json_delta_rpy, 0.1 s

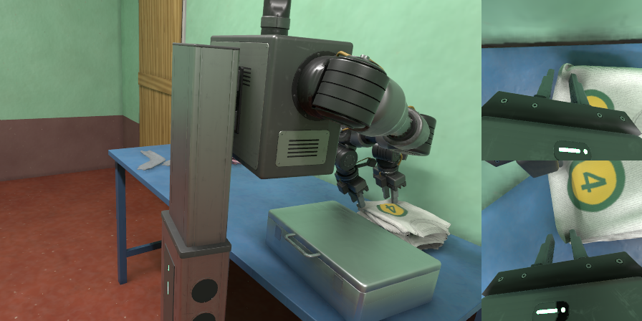R 510 139 71, 55 8 -83, 0 -99 -10, 30. L 656 136 71, 41 9 -91, 0 -99 -10, 30. Base. Camera -350 -766 541, 39 87 -29, 92 -39 8

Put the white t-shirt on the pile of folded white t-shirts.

{"right": {"position": {"x": -0.3, "y": 4.7, "z": -0.1}, "rotation": {"roll": 1.0, "pitch": 0.0, "yaw": 0.3}}, "left": {"position": {"x": 0.3, "y": 4.6, "z": 0.0}, "rotation": {"roll": 1.2, "pitch": 0.1, "yaw": 0.2}}}
